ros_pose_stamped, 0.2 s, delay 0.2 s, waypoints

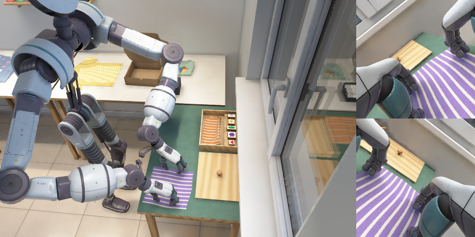R 553 -389 33, 0 -1 -100, 99 13 0, 46, tips 21 25 153, 30 91 154, 6 91 155. L 548 -211 34, 1 2 -100, -100 5 -1, 46, tips 21 -25 153, 29 -92 154, 6 -91 154. Camera 837 -1026 1270, -20 68 -71, 97 23 -5
right_pose: {position: {x: 0.5534, y: -0.3894, z: 0.0334}, orientation: {x: 0.661, y: 0.750, z: -0.002, w: 0.004}}
right_gripper: {position: 0.0460}
right_thumb: {thumb_x: 0.0213, thumb_y: 0.0248, thumb_z: 0.1534}
right_index: {index_x: 0.0299, index_y: 0.0911, index_z: 0.1545}
right_middle: {middle_x: 0.0058, middle_y: 0.0914, middle_z: 0.1547}
left_pose: {position: {x: 0.5479, y: -0.2110, z: 0.0341}, orientation: {x: -0.688, y: 0.726, z: 0.004, w: 0.008}}
left_gripper: {position: 0.0462}
left_thumb: {thumb_x: 0.0211, thumb_y: -0.0247, thumb_z: 0.1530}
left_index: {index_x: 0.0295, index_y: -0.0916, index_z: 0.1544}
left_middle: {middle_x: 0.0059, middle_y: -0.0910, middle_z: 0.1545}

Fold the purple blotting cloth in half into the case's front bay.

right_pose: {position: {x: 0.5545, y: -0.3892, z: 0.0253}, orientation: {x: 0.660, y: 0.752, z: 0.000, w: 0.006}}
right_gripper: {position: 0.0458}
right_thumb: {thumb_x: 0.0214, thumb_y: 0.0255, thumb_z: 0.1534}
right_index: {index_x: 0.0298, index_y: 0.0907, index_z: 0.1545}
right_middle: {middle_x: 0.0059, middle_y: 0.0910, middle_z: 0.1547}
left_pose: {position: {x: 0.5472, y: -0.2110, z: 0.0272}, orientation: {x: -0.693, y: 0.721, z: 0.004, w: 0.005}}
left_gripper: {position: 0.0460}
left_thumb: {thumb_x: 0.0213, thumb_y: -0.0243, thumb_z: 0.1530}
left_index: {index_x: 0.0294, index_y: -0.0916, index_z: 0.1544}
left_middle: {middle_x: 0.0060, middle_y: -0.0911, middle_z: 0.1544}
